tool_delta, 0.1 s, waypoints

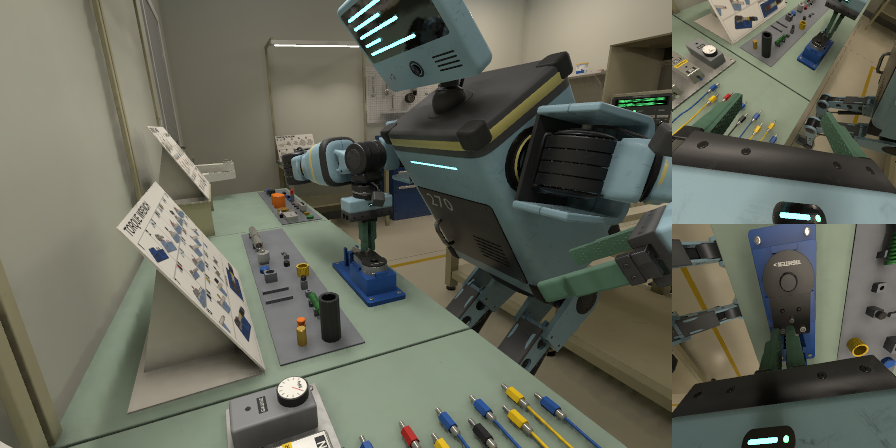R 60 286 765, 0 100 1, -91 0 -42, 8. L 253 173 352, -57 58 59, 72 0 69, 110. Base. Camera 368, -2 28 96, 100 6 0

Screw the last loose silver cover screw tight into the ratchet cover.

R501499500500501560492 L500500500499500499500 B500500500
